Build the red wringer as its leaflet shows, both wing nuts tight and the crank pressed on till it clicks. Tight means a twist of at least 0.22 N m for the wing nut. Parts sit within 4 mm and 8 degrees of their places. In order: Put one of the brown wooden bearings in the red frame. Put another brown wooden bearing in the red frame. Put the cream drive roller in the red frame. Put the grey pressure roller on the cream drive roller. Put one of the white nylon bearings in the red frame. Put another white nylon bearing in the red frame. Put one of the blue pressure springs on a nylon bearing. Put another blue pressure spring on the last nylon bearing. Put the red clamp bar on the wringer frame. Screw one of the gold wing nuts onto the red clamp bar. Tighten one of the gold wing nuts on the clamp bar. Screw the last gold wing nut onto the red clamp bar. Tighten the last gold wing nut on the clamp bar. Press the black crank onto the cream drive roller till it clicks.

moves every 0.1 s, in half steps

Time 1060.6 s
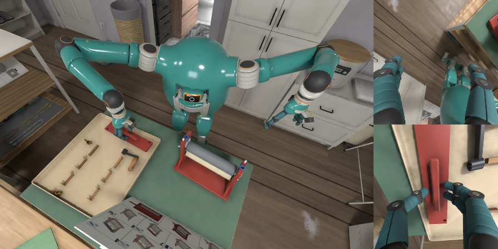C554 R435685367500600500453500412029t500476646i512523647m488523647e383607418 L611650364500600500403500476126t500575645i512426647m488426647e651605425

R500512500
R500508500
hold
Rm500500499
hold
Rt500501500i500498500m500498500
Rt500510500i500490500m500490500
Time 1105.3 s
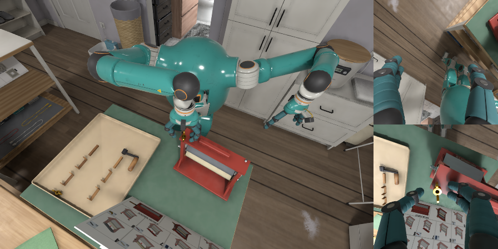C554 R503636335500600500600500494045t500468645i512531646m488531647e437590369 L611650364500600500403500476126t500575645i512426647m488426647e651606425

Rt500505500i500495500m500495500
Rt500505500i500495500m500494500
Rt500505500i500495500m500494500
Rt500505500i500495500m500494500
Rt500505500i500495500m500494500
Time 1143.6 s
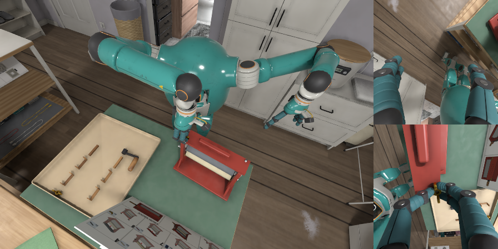C554 R504636335500600500444500417005t500489644i512509646m488512647e441578375 L611650364500600500403500476126t500575645i512426647m488426647e651605425

R499498502500562500500
hold
Rm500479490
R499498502500500500500
hold
Rt500516492i500489495m500484493
Rt500505498i500496499m500494498
Rt500499500i500501500m500501500
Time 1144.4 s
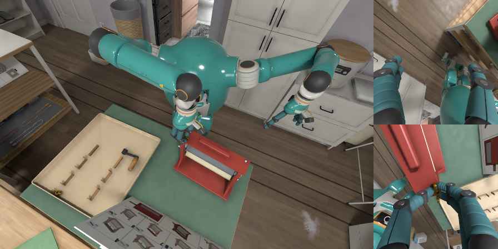C554 R504636335500600500430500429006t500487645i512509646m488512647e442576376 L611650364500600500403500476126t500575645i512426647m488426647e651605425

Rt500498500i500502500m500502500
Rt500497500i500503500m500503500
Rt500497500i500504500m500504500
R499500502t500488500i500515500m500513499
Rt500480500i500525499m500519499
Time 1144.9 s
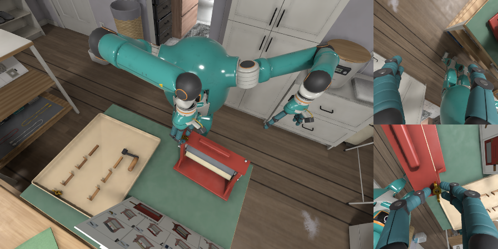C554 R504636335500600500430500429024t500479645i512519647m488521647e442576376 L611650364500600500403500476126t500575645i512426647m488426647e651605425

Rt500483500i500521499
Rt500490500i500511500
hold
hold
Ri500499500
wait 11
R499502502500456500500
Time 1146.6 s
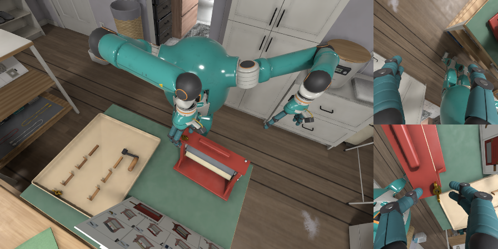C554 R504636335500600500430500429052t500465645i512534646m488534646e442576376 L611650364500600500403500476126t500575645i512426647m488426647e651605425

R499502502500410500500
R497500501500396500500e490524486
R497498501500396500500
R497500501500394500500e493520488
R497500501500394500500
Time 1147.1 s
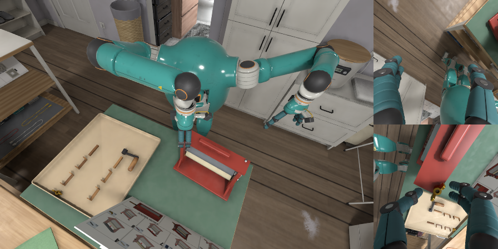C554 R503636335500600500515500401052t500465645i512534646m488534646e439582373 L611650364500600500403500476126t500575645i512426647m488426647e651605425

R498500499500394500500
R497502498502394501500e499522487
R498500496502394501500
R499500497500394500500
R498500499500396500500e497520491
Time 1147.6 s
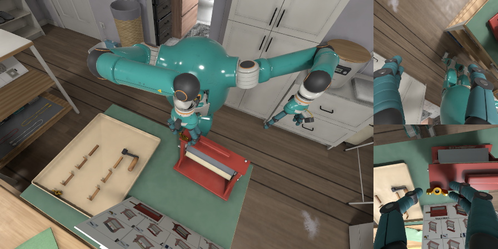C554 R503636335500600500592500460052t500465645i512534646m488534646e438589369 L611650364500600500403500476126t500575645i512426647m488426647e651605425

R499500497500394500500
R502500497500394500500
R501502498500396500500e502520489
R501500498500394500500
R501500498500402500500
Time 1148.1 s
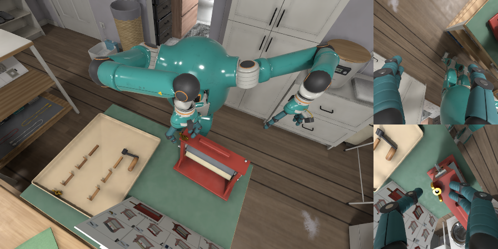C554 R503636335500600500583500556052t500465645i512534646m488534646e438595366 L611650364500600500403500476126t500575645i512426647m488426647e651605425

R501500498500438500500
Re503498499
hold
R500500500500500500500
R500500500
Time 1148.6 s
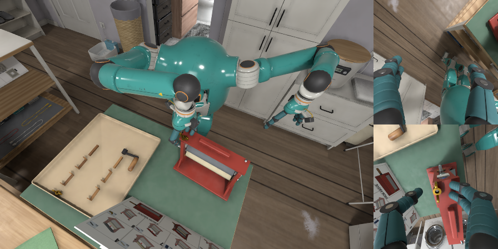C554 R503636334500600500565500576052t500465645i512534646m488534646e438596366 L611650364500600500403500476126t500575645i512426647m488426647e651605425

Rt500504500i500496500m500496500
Rt500505500i500495500m500495500
hold
Rt500505500i500495500m500495500
Rt500505500i500495500m500495500
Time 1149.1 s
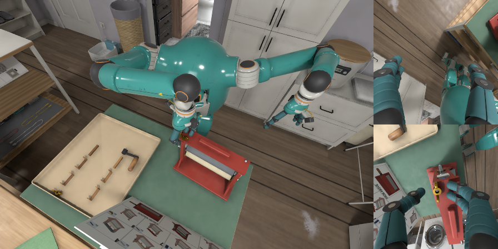C554 R503636334500600500565500576040t500471645i512529646m488529646e438596366 L611650364500600500403500476126t500575645i512426647m488426647e651605425

Rt500505500
Rt500505500i500495500m500496500
Rt500505500i500496500m500496500
Rt500505500i500496500m500496500
Rt500505500i500496500m500496500
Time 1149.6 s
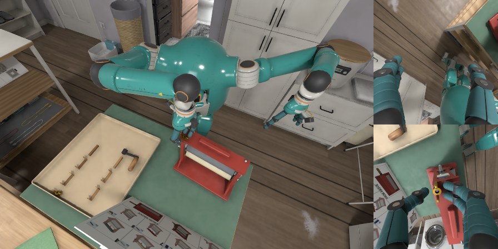C554 R503636334500600500565500576027t500479645i512522646m488523646e438596366 L611650364500600500403500476126t500575645i512426647m488426647e651605425

Rt500505500i500496500m500496500
Rt500504500i500496500m500496500
Rt500504500i500496500m500496500
Rt500504500i500496500m500496500
Rt500504500i500496500m500496500
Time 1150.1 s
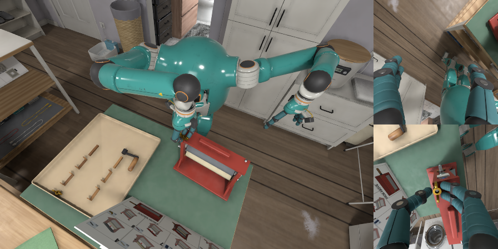C554 R503636334500600500565500576014t500485645i512517646m488517646e438596366 L611650364500600500403500476126t500575645i512426647m488426647e651605425

Rt500504500i500496500m500496500
Rt500505500i500496500m500496500
Rt500499500i500496500m500496500
Ri500495500m500499500
Rt500507497i500496498m500496498
Rt500520491i500489495m500488495
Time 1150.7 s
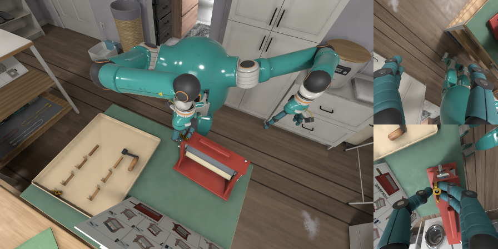C554 R504636335500600500565500576009t500486645i512512647m488513646e438596366 L611650364500600500403500476126t500575645i512426647m488426647e651605425

Rt500524488i500486493m500484493
hold
Rt500521489i500486493m500484493
hold
Rt500524486i500483492m500481491
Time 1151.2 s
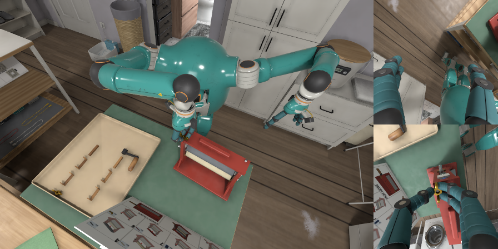C554 R503636334500600500565500576005t500489645i512511645m488513646e438596366 L611650364500600500403500476126t500575645i512426647m488426647e651605425

Rt500527484i500481491m500479490
R502500501500504500500t500528482i500480490m500477489
R502500501500526500500t500528483
R502500501500548500500
R502498501500558500500
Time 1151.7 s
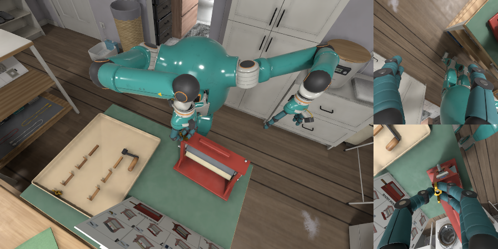C554 R503636335500600501581500558004t500490644i512510645m488513646e438595366 L611650364500600500403500476126t500575645i512426647m488426647e651605425

R502498501500560500500e498484506
R502498501500562500500
R502498501500562500500
R502498501500562500500
R502498501499562502500e499484509
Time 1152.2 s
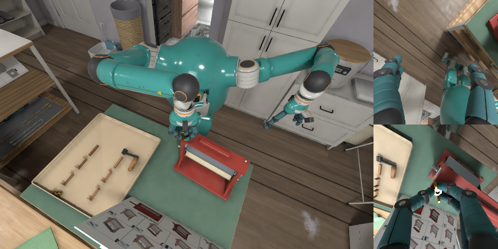C554 R503636335500600501600500505004t500490644i512510645m488513646e437593368 L611650364500600500403500476126t500575645i512426647m488426647e651605425

R502498501499562502500
R500498500500562500500
R500498500500560500500
R500498500500560500500t500525485i500483492m500479490e502482508
R501498498500560500500t500528483i500481490m500477488
